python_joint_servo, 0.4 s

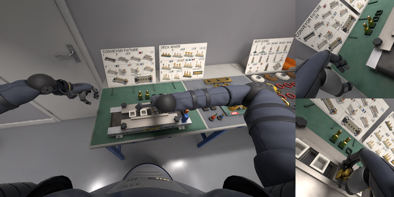R joints 80 31 -98 125 38 -84 90, 452 -39 113, 1 -1 -100, 99 15 1, 23, tips 15 27 124, 23 65 125, 6 65 126, -10 43 56, -22 42 51. L joints 93 82 -98 121 77 -49 19, 476 310 174, 0 -1 -100, -91 42 0, 30, tips 15 -24 124, 24 -69 126, 6 -69 126, -10 -40 66, -21 -39 59. Torso joints 698. Base. Head 0 50. Camera 127 0 602, 64 0 -77, 0 -100 0
right.servo_j([1.397, 0.537, -1.703, 2.181, 0.666, -1.471, 1.576])
right.gripper.move(0.023)
right.move_thumb(0.015, 0.027, 0.124)
right.move_index(0.023, 0.065, 0.125)
right.move_middle(0.006, 0.065, 0.126)
right.move_ring(-0.010, 0.043, 0.056)
right.move_little(-0.022, 0.042, 0.051)
left.servo_j([1.618, 1.432, -1.712, 2.115, 1.336, -0.860, 0.331])
left.gripper.move(0.030)
left.move_thumb(0.015, -0.024, 0.124)
left.move_index(0.024, -0.069, 0.126)
left.move_middle(0.006, -0.069, 0.126)
left.move_ring(-0.010, -0.040, 0.066)
left.move_little(-0.021, -0.039, 0.059)
torso.move(0.698)
base.move(0.000, 0.000, 0.000)
head.move(0.000, 0.874)

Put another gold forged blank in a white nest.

right.servo_j([1.403, 0.537, -1.696, 2.184, 0.676, -1.477, 1.574])
right.gripper.move(0.033)
right.move_thumb(0.015, 0.022, 0.124)
right.move_index(0.023, 0.071, 0.125)
right.move_middle(0.006, 0.071, 0.125)
right.move_ring(-0.010, 0.043, 0.060)
right.move_little(-0.021, 0.039, 0.054)
left.move_little(-0.022, -0.039, 0.059)
